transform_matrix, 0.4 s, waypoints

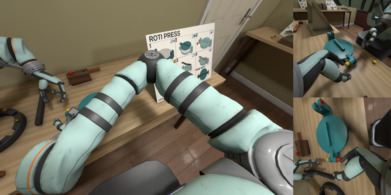R 383 136 98, 82 54 -18, 2 -34 -94, 21, tips 13 16 104, 13 63 105, 5 37 62. L 514 182 80, -66 25 -71, 11 97 24, 19, tips 12 -17 105, 13 -61 105, 5 -36 62. Base. Camera 159 -31 437, 54 -29 -79, -39 -92 7
right matrix: 0.568 0.017 0.823 0.383 -0.770 -0.343 0.538 0.136 0.292 -0.939 -0.182 0.098; gripper: 0.021; thumb: 0.013 0.016 0.104; index: 0.013 0.063 0.105; middle: 0.005 0.037 0.062
left matrix: -0.740 0.106 -0.665 0.514 -0.082 0.966 0.246 0.182 0.668 0.237 -0.705 0.080; gripper: 0.019; thumb: 0.012 -0.017 0.105; index: 0.013 -0.061 0.105; middle: 0.005 -0.036 0.062
base: 0.000 0.000 0.000

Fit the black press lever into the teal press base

right matrix: 0.567 0.018 0.823 0.383 -0.770 -0.343 0.538 0.136 0.292 -0.939 -0.181 0.098; middle: 0.005 0.036 0.062
left matrix: -0.815 0.426 -0.392 0.522 0.280 0.883 0.377 0.208 0.507 0.198 -0.839 0.066; index: 0.013 -0.060 0.105; middle: 0.005 -0.036 0.061
